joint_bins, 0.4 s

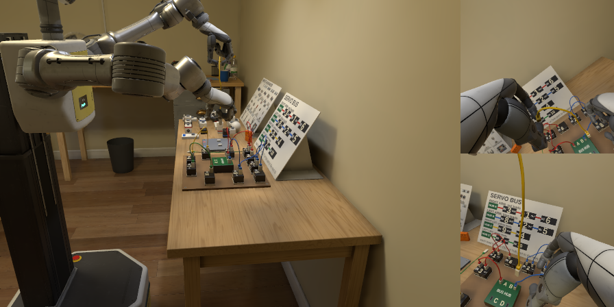R joints 80 62 -85 132 41 -58 114, 590 -55 996, 0 42 -91, 100 0 0, 16, tips 16 28 123, 18 73 123, 7 47 80, -11 44 71. L joints 109 53 -77 121 79 -86 92, 597 41 1178, 0 0 -100, -100 0 0, 0, tips 18 -39 122, 19 -63 123, 7 -49 67, -11 -46 60. Torso joints 680. Base. Camera 488 -1171 1285, 12 93 -35, 99 -12 1

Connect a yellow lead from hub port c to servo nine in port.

123 121 129 125 119 126 136 40 128 128 128 128 128 128 128 128 128 128 128 128 128 128 128 128 128 128 128 1 128 128 128 128 128 128 128 128 128 128 128 128 128 128 128 128
